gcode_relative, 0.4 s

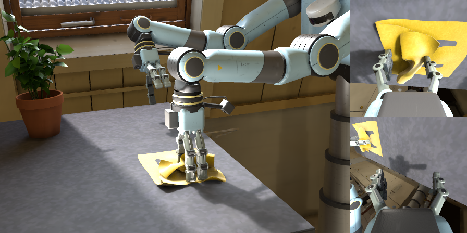R 630 -57 87, -6 57 -82, 8 -81 -58, 104. L 660 315 8, 3 2 -100, 4 -100 -1, 77. Camera 909 1121 380, -26 -92 -28, -96 28 -5

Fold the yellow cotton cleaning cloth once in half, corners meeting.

T1 G91 G1 X0.0 Y0.2 Z0.0
T2 G91 G1 X0.7 Y-4.7 Z-0.9 A-0.4 B-0.1 C0.1 S94.3
